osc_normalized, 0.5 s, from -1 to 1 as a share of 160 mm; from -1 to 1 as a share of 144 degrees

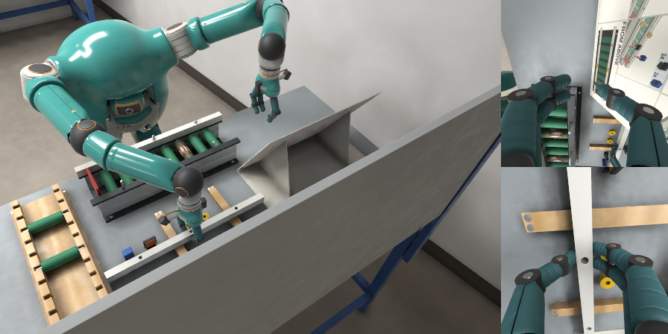R 657 -58 37, -5 -1 -100, -100 1 5, 16, tips 0 -17 145, 12 16 146, -12 16 146. L 485 307 184, -1 0 -100, 100 0 -1, 35, tips 0 27 145, 12 -26 147, -12 -26 147. Base. Camera 1207 -290 984, -52 40 -75, 56 82 5

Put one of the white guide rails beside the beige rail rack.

[0.000, 0.000, 0.000, 0.000, 0.000, 0.000, 0.51, 0.000, -0.051, 0.002, 0.000, 0.046, 0.001, 0.000, 0.046, 0.001, 0.000, 0.000, 0.000, 0.000, 0.000, 0.000, 0.44, 0.000, 0.000, 0.000, 0.000, 0.000, 0.000, 0.000, 0.000, 0.000, 0.000, 0.000, 0.000]
